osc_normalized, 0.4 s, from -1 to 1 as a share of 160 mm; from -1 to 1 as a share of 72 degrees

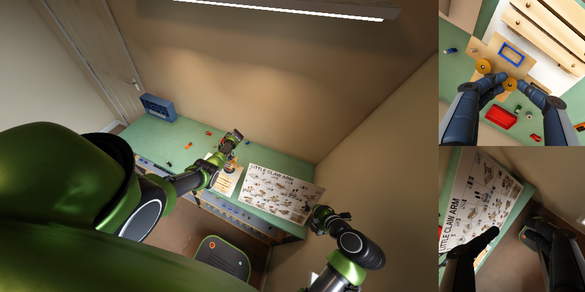R 400 -242 1151, 26 -1 -97, -75 -63 -19, 41, tips 0 -30 145, 12 28 147, -12 29 147. L 624 254 944, 5 -10 -99, -48 87 -11, 15, tips 0 15 145, 12 -15 146, -12 -18 146. Base. Camera 99 35 1824, 54 28 -79, 46 -89 0

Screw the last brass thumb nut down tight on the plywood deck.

[0.001, 0.002, 0.000, 0.000, 0.000, 0.000, 0.34, 0.000, 0.000, 0.000, 0.000, 0.000, 0.000, 0.000, 0.000, 0.000, 0.010, 0.001, 0.005, 0.001, 0.002, -0.554, 1.00, 0.000, 0.000, 0.000, 0.000, 0.000, 0.000, 0.000, 0.000, 0.000, 0.000, 0.000, 0.000]
